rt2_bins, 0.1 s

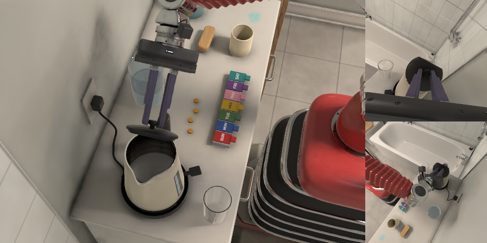R 550 276 290, -1 84 -54, 94 19 29, 23. Camera 365 727 1135, 13 -48 -87, -97 -25 0

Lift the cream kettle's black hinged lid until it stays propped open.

0 128 122 129 147 128 128 252
